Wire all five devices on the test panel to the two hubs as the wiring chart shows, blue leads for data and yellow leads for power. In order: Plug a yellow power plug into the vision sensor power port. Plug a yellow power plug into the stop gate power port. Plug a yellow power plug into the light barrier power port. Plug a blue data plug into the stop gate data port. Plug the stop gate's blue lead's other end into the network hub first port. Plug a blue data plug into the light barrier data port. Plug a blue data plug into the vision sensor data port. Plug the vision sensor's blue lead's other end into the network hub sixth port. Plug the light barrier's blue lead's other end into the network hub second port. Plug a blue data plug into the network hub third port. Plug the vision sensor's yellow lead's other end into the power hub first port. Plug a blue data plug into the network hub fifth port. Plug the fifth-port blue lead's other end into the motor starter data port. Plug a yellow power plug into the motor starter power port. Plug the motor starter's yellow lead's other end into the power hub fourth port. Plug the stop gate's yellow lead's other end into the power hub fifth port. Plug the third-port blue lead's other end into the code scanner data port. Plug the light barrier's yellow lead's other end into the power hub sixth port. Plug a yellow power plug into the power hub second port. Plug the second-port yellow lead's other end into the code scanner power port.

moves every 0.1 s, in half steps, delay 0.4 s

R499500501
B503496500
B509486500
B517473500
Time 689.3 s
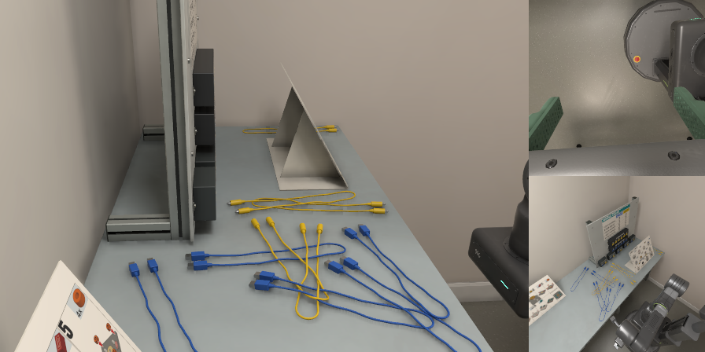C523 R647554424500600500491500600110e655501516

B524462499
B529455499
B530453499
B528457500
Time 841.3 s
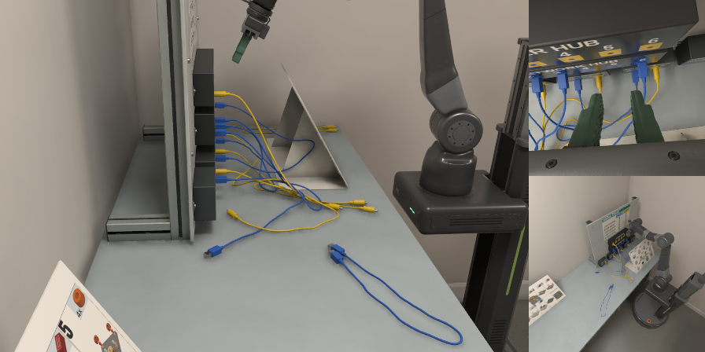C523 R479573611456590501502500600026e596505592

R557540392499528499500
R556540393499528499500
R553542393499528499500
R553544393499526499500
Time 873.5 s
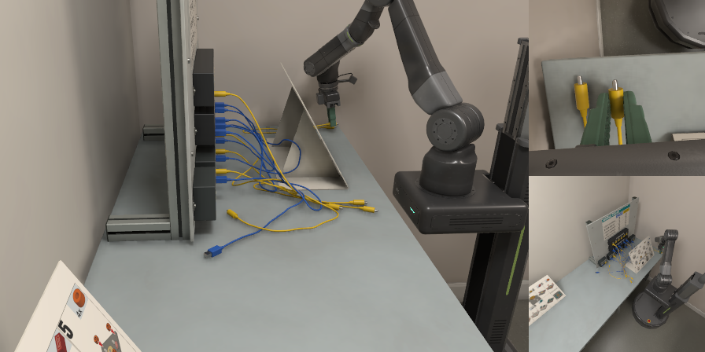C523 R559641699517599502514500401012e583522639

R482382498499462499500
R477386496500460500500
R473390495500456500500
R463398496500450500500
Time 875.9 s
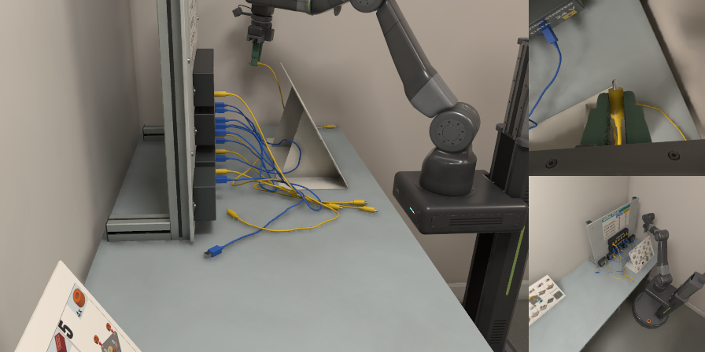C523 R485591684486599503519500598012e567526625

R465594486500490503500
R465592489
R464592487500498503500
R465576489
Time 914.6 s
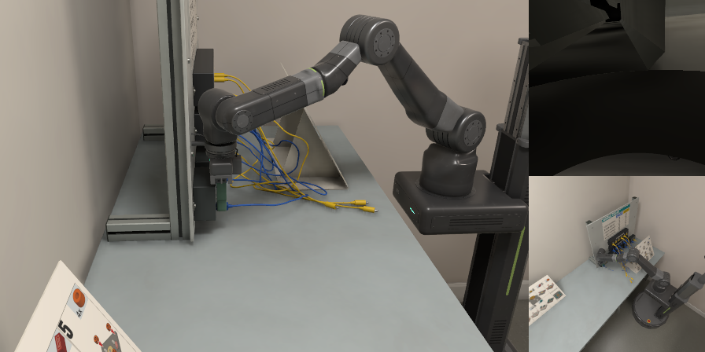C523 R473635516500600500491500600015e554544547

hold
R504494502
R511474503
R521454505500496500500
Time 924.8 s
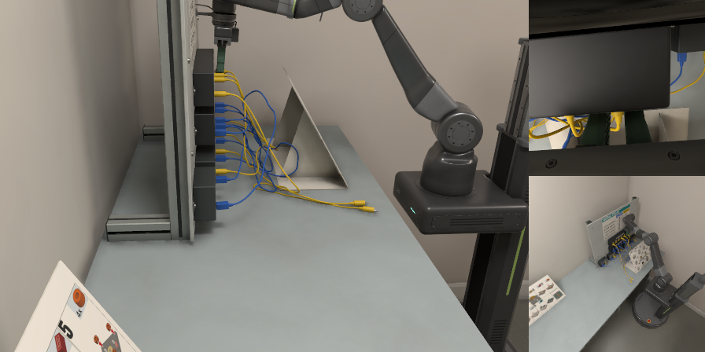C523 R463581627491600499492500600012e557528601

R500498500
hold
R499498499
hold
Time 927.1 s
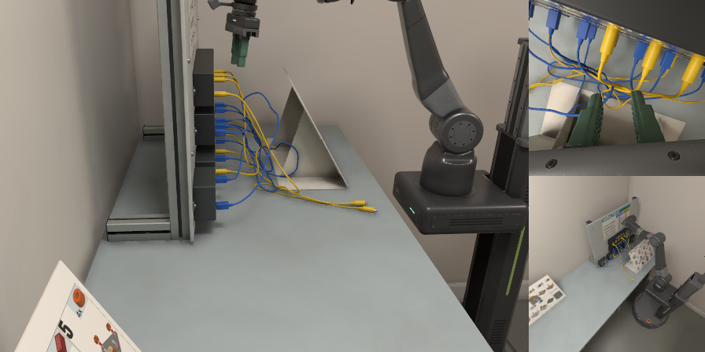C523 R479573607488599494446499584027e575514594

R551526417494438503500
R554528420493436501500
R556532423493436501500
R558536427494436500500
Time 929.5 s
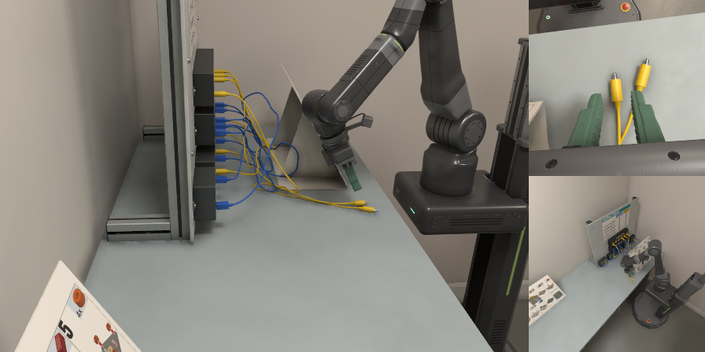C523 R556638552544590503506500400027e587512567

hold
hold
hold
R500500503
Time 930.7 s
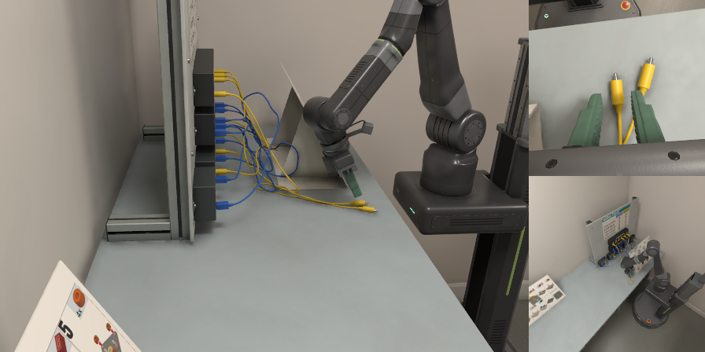C523 R557642553544590503506500400027e584514565

hold
hold
R500500503500500500473
hold
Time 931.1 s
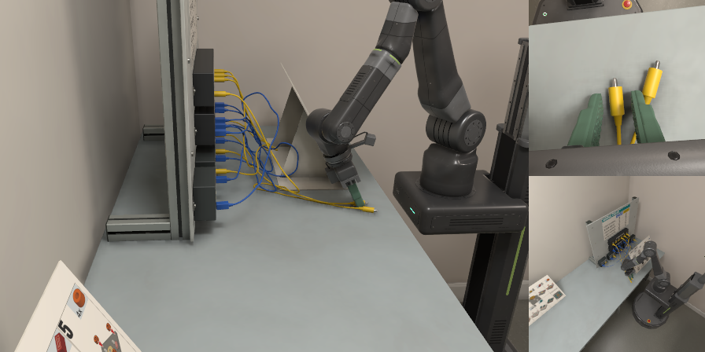C523 R559649553544590503507500400027e580516562

hold
hold
hold
hold
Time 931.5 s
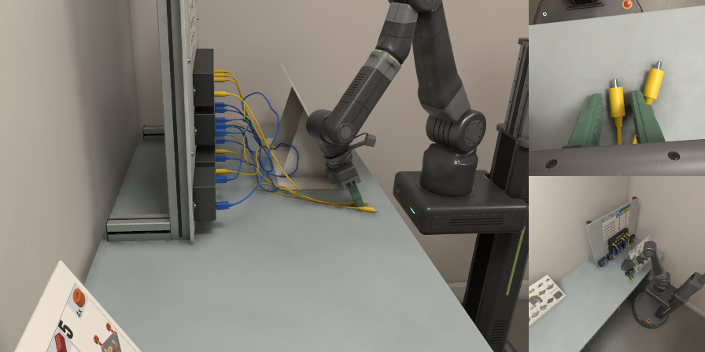C523 R559649553544590503507500400024e580516562

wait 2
R500470500500504500500
R497438500500510500500
R493406501500520500500
R490388501500528500500
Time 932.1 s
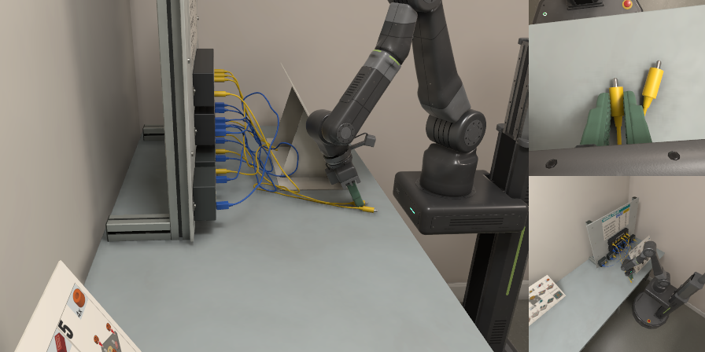C523 R559649553544590503507500400012e580516562

R487378501500532500500
R486378500499536499500
R484388501499536499500
R482398501500534500500
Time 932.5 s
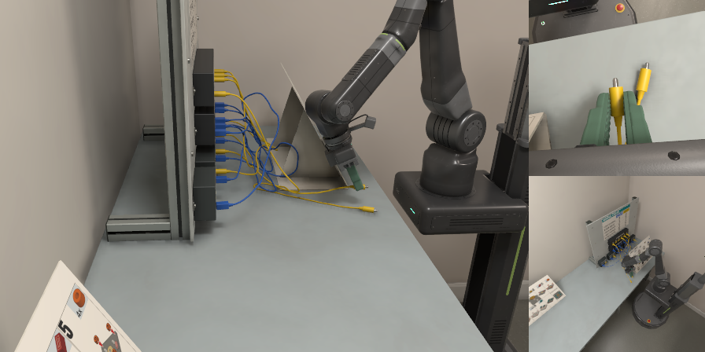C523 R557631553543590497493500400012e592509571

R477400499501536501500
R473396498501542501500
R462398497501550501500
R449406498501556501500
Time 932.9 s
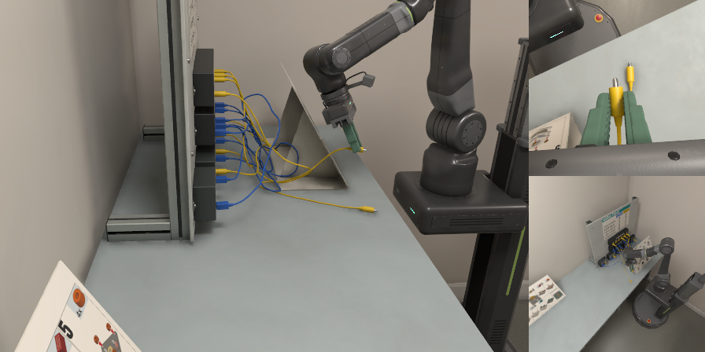C523 R554606553541590486468499405012e606503581

R436422502500562500500
R428436505500568500500
R420452509500572500500
R416462513500574500500
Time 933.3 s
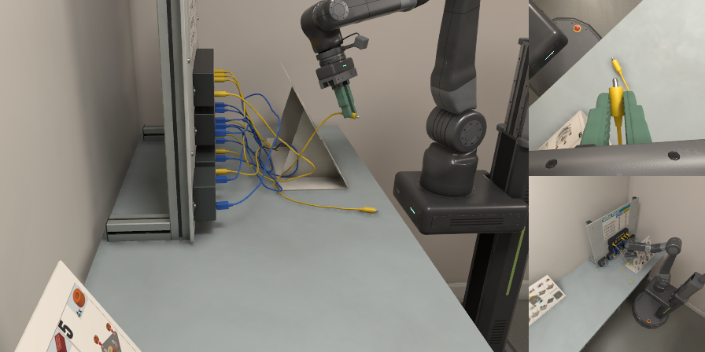C523 R545585552532591474436500423012e613501586

R415472517497574500500
R413476521496576501500
R413480527496576501500
R413484530496576501500
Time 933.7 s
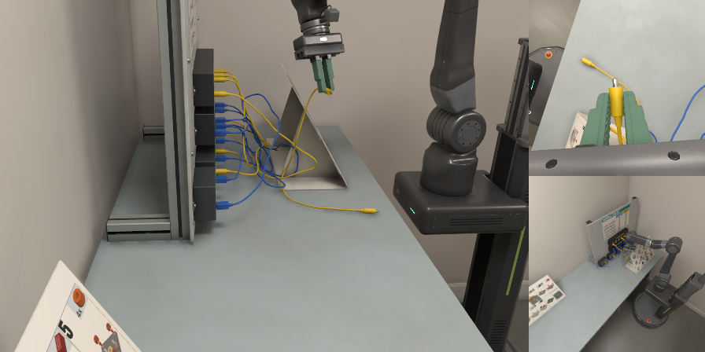C523 R528574554515591461406501466012e611502587

R414488534497576503500
R417490537497576503500
R417494540497576503500
R418500541498578504500
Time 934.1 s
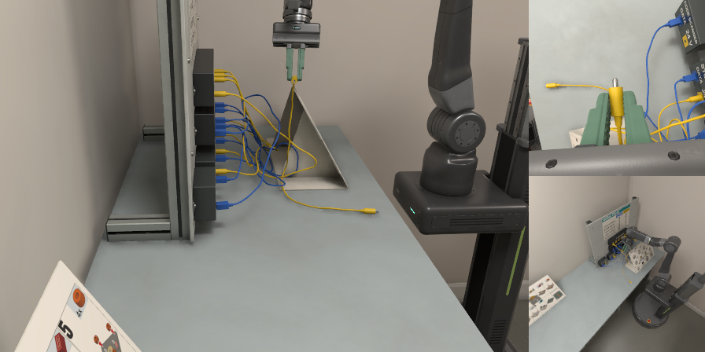C523 R509569559491590456402501522012e607502588

R422508543500578503500
R428518543501578501500
R438538539503576500500
R448552532503568497500
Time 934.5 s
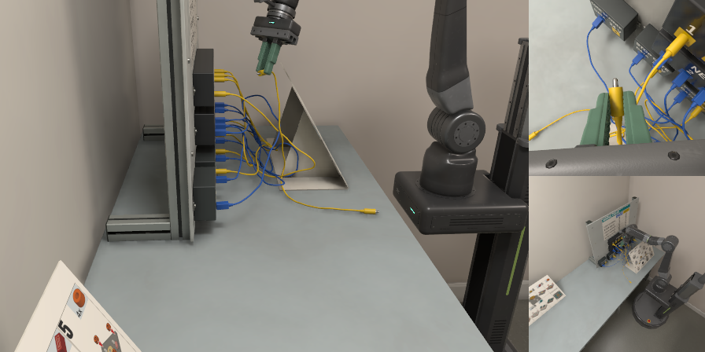C523 R493568567470589465425501566012e604503588

R457552521503548497500
R466544510501528499500
R481524504500514500500
hold
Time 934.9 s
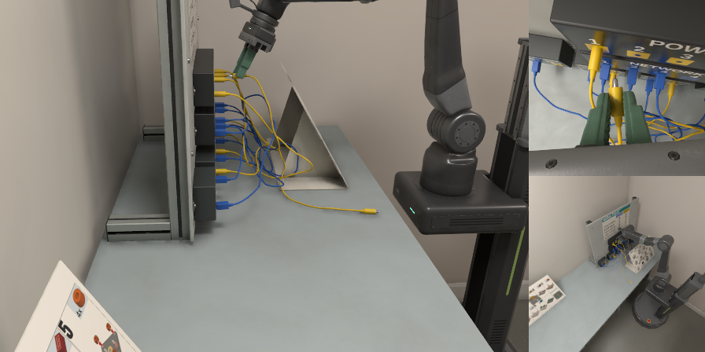C523 R477575576456589490478501598012e594506585

hold
hold
hold
hold
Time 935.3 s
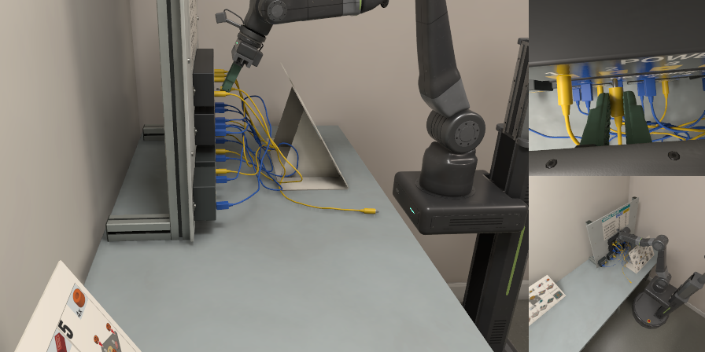C523 R471581578456590496492500600012e588508583

R499500499
R496498498501500501500
R492498500
R490498501
R490500501
R487500498
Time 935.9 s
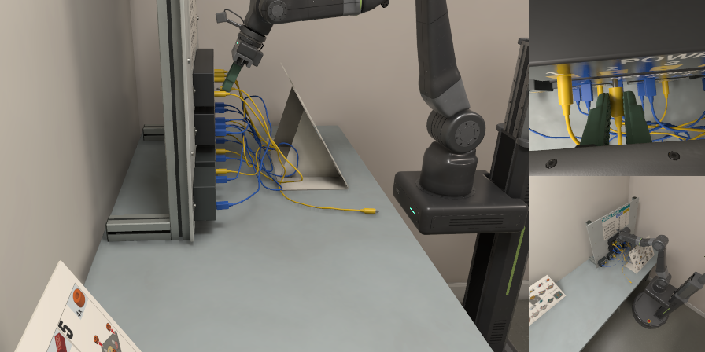C523 R471582578456590496492500600012e587509583

R479500498498500504500
R472500499498500507500
R473500498
R483500499
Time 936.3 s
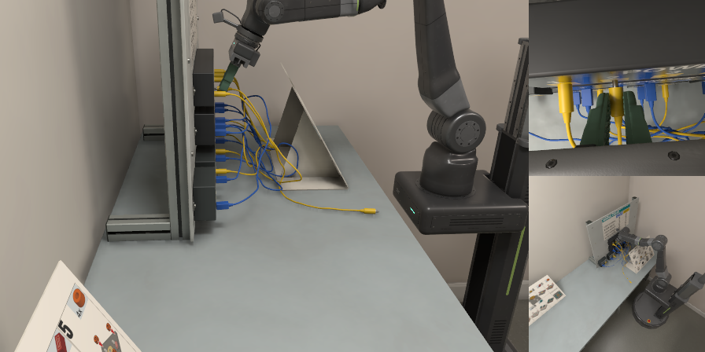C523 R469581577456590497492500600012e585510583

R492500500501500504500
R497500500501500501500
R500498500
hold
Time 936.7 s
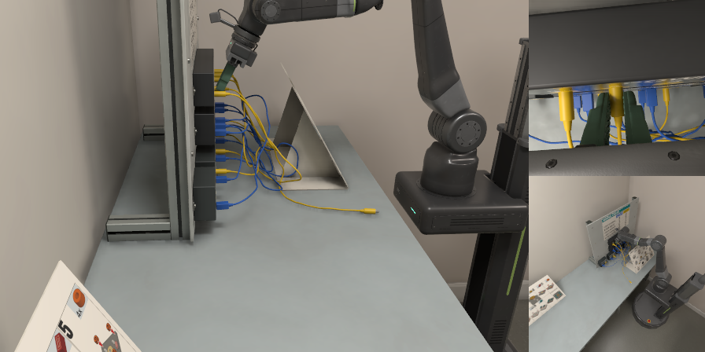C523 R468581577456590496492500600012e583511582

hold
hold
R500498500500500500514
hold
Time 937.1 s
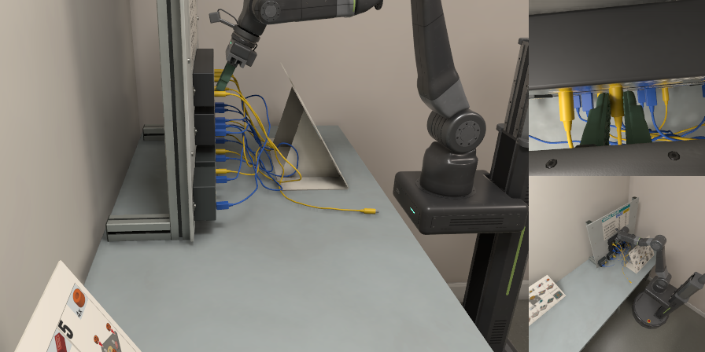C523 R468581577456590497492500600012e584510582

hold
hold
R504494502
R513474502
R524454499500496500500
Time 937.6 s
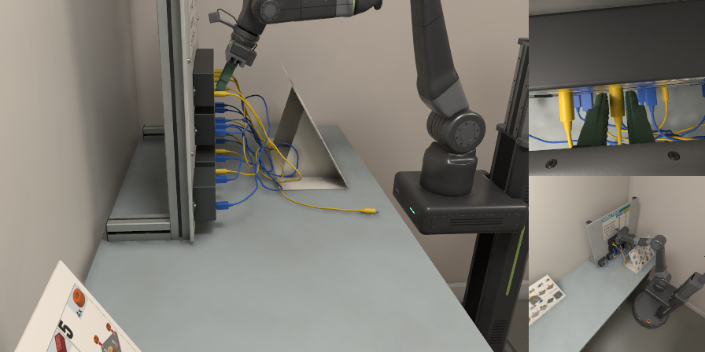C523 R467581577456590497492500600026e584510582

R540454490501480501500
R552468482501464501500
R563490471500446500500
R569508463497430500500
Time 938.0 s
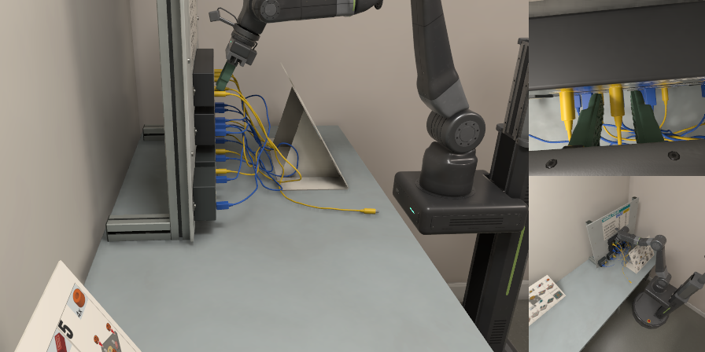C523 R469578577456590497491499600026e587509583

R572520457497422500500
R571528456500420500500
R569536457500420500500
R568542458497420500500
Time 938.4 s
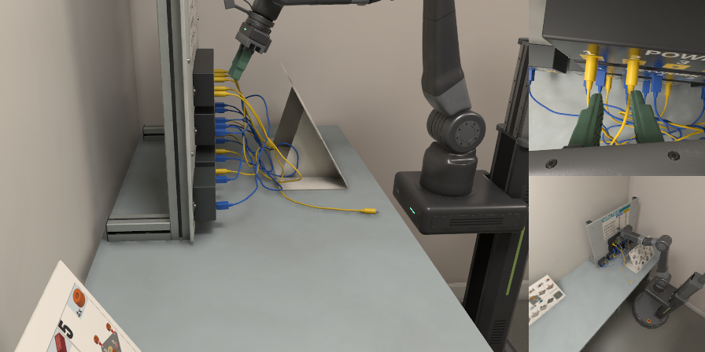C523 R480573572459589483460499592026e597505586

R566544460497422500500
R565546461499422499500
R566550463499422499500
R566552465499422499500
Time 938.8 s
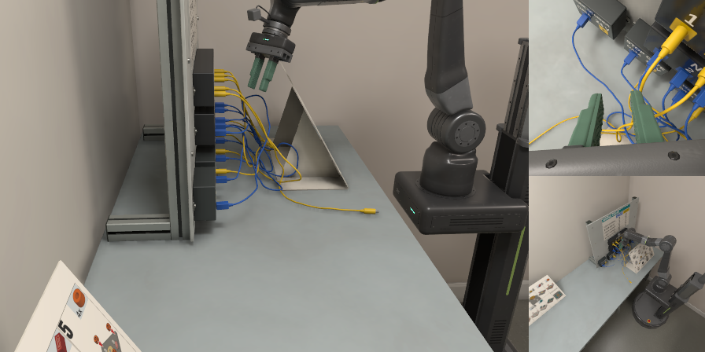C523 R493579564472589465420499560026e600504587

R568550467499422499500
R568552470499424499500
R570552473499426499500
R573554476499428499500
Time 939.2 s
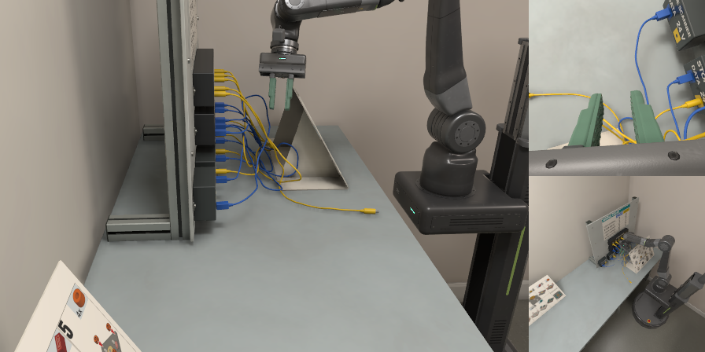C523 R509591555500589454400499499026e596505585

R574554480500430500500
R578556484500434500500
R583556486501436501500
R587558487501440501500
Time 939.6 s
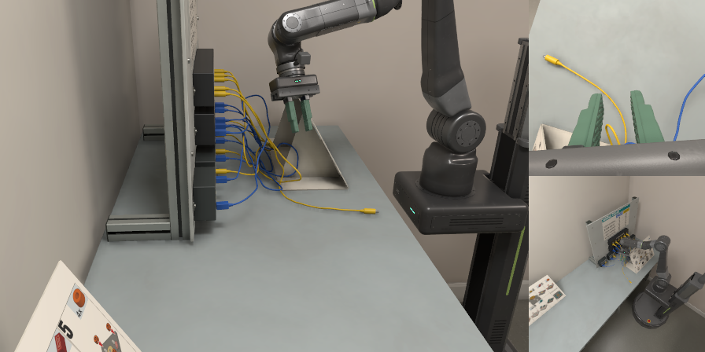C523 R524602548526588460416500445026e591508580

R591560489503444503500
R588564492501448504500
R577574494501458504500
R561582495500470503500
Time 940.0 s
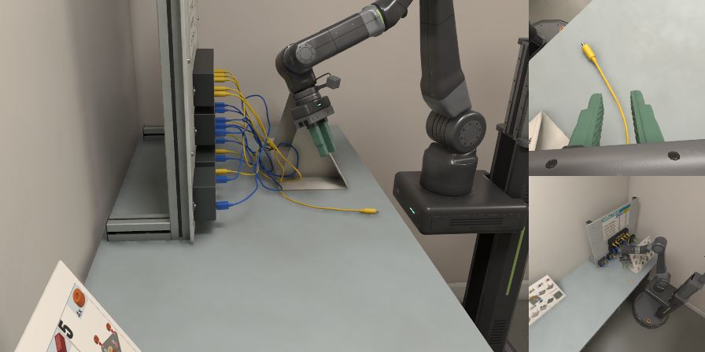C523 R541615544541588478453500412026e591509574

R538574497499484501500
R520560501
R507534502
R504510502500500500500
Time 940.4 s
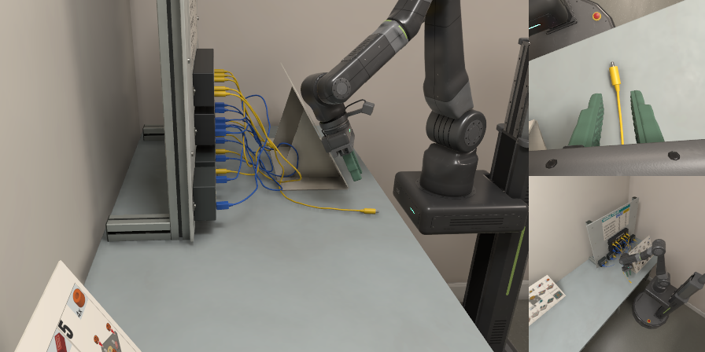C523 R558630542544590494486500401026e591510567

hold
hold
R506516500
R511534498501498501500
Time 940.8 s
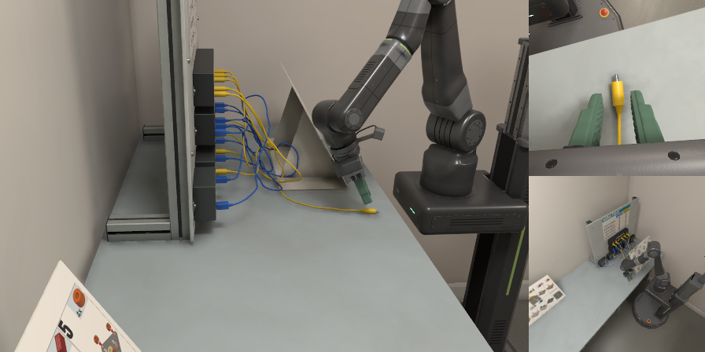C523 R562641542544590495491500400026e588513563

R513538499
R508530500
R504516502
hold
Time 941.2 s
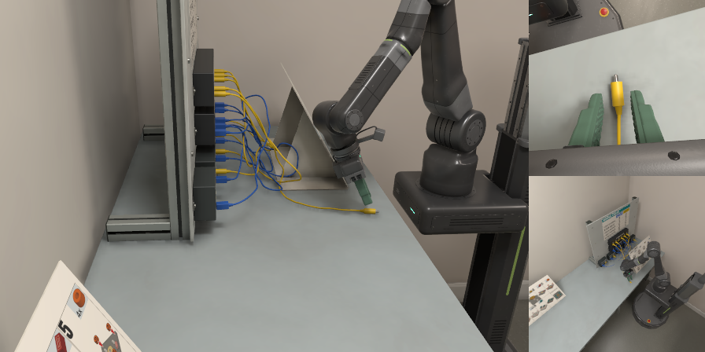C523 R563643542544590496491500400026e586514561

R501500501
R501500501499500501474
hold
R501498501500500500500
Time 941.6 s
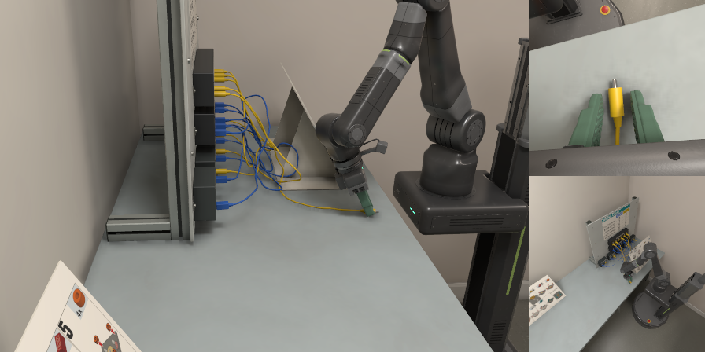C523 R564649542544590497492500400026e584516559

hold
hold
hold
hold
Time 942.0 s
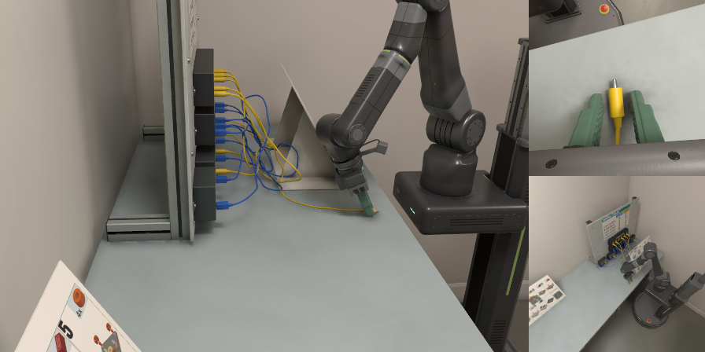C523 R564649542543590496492500400026e584516559

hold
hold
hold
R497472500500506500500
R493440498500514500500
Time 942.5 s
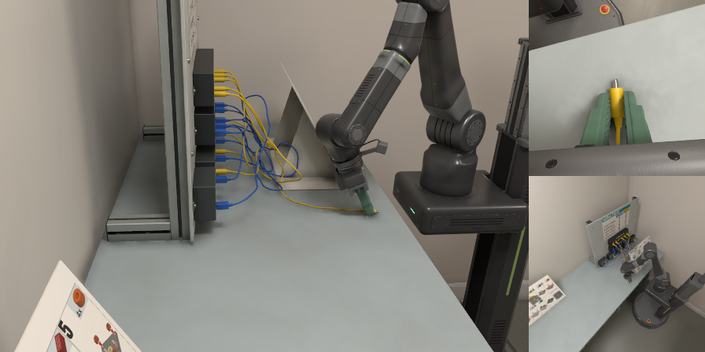C523 R564649542543590497492500400012e584516559

R489414497500530500500
R483402494500546500500
R475398491500556500500
R468404489500562500500
R458418487500570500500
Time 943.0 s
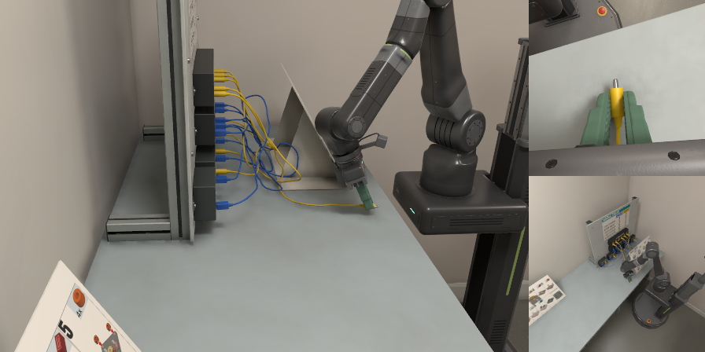C523 R563641541543590493484500401012e591511565

R449434487501576501500
R440454485501580501500
R434470485501582501500
R427484486500584500500
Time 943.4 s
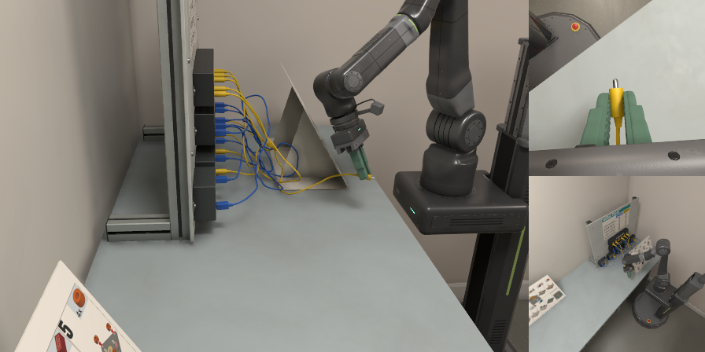C523 R557620539535590476444500417012e603504577

R423492488500584500500
R421498489499584501500
R421500492500584503500
R420504493500584503500
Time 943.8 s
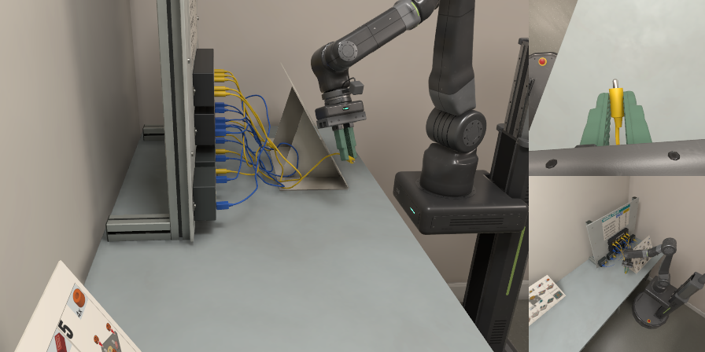C523 R543611536515591461407500464012e607503581

R418506494499582501500
R419508496499582501500
R421512497500582503500
R421516497500580503500
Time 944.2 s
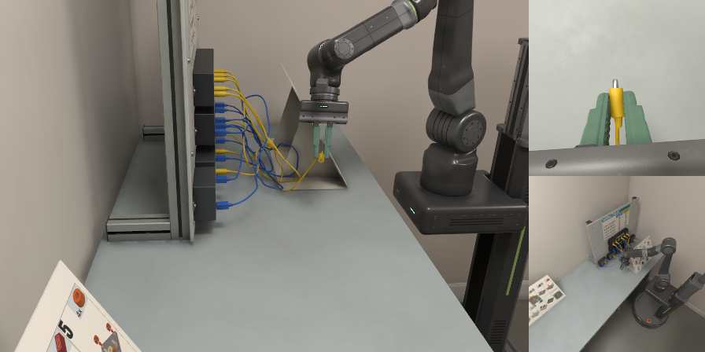C523 R526610533489591459403500526012e605504579

R419522499500578503500
R418536497500574503500
R417550496501566501500
R414566496501548501500
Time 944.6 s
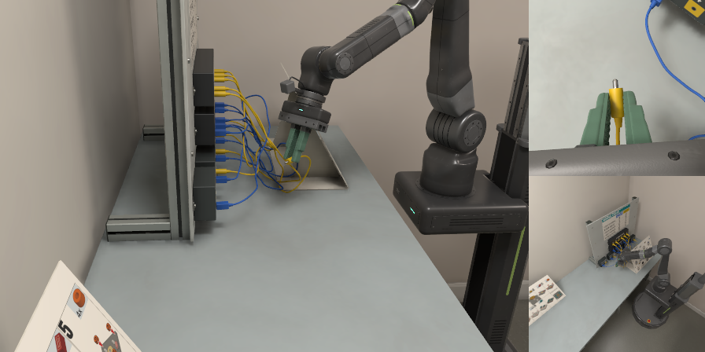C523 R508612532468590472436501577012e597507573

R414576493501528501500
R429566495501512501500
R448546497
R475522499
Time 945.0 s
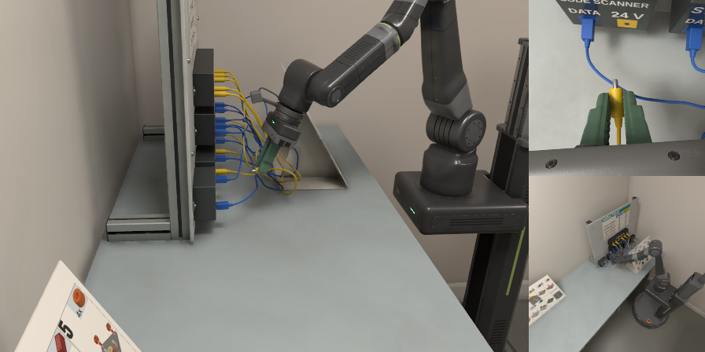C523 R490621532458590492483500598012e582516562

R493508501500500500500
hold
hold
hold
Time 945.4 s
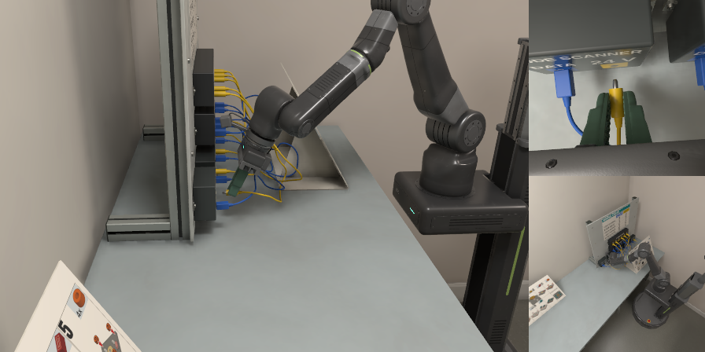C523 R476634530457590496491500600012e570525556

hold
R499498501499500501500
R494498500
R492498500
R490498501
R489498502
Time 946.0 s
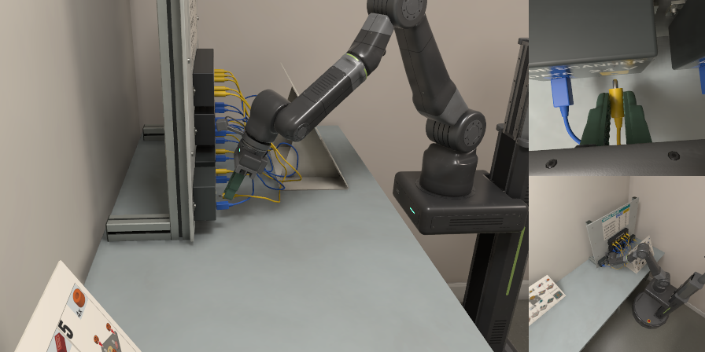C523 R475634530457590496491500600012e570525556

R484498501500500503500
R479500498500500506500
R472500499500498508500
R473500498
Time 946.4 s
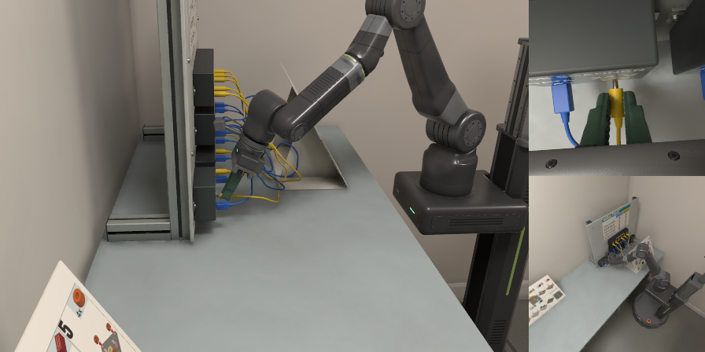C523 R474634530457590496492500600012e568526556

hold
R490498498500500503500
R497498500499500501500
R500498500499500501500
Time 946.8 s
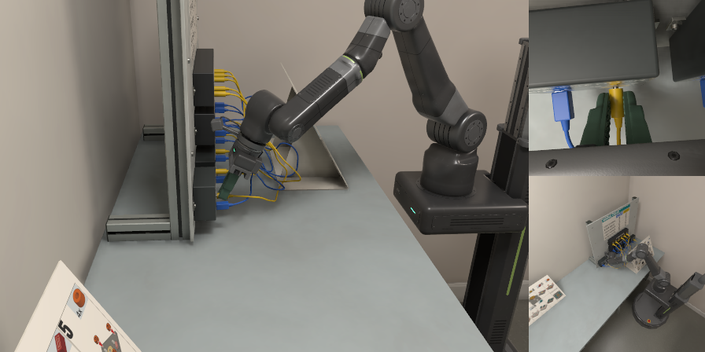C523 R471634530456590496491500600013e567527556

hold
hold
R499498501500500500500
R501498501500500500514
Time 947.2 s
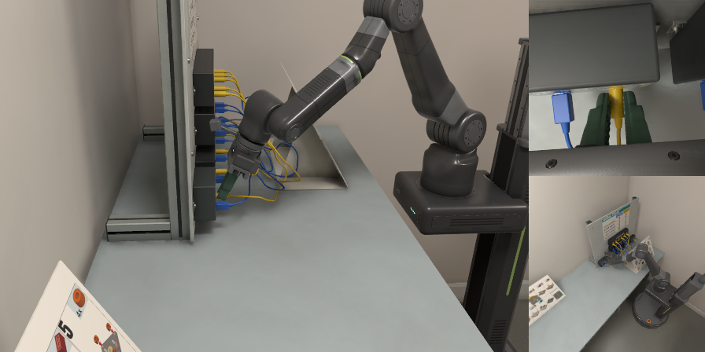C523 R471634530457590496491500600012e567527556

hold
hold
hold
hold
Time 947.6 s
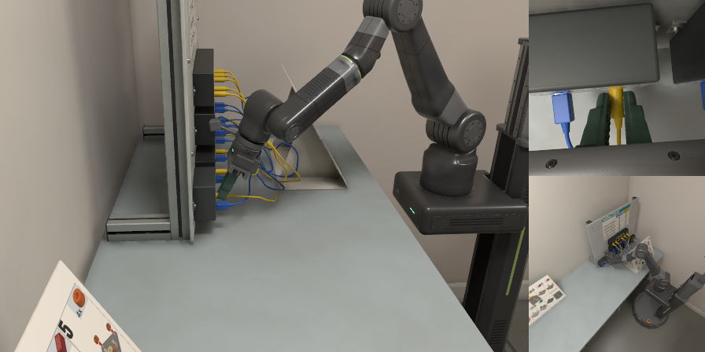C523 R471634530457590497492500600012e567527556

hold
R503494503
R510476502
R521454502
R541440500
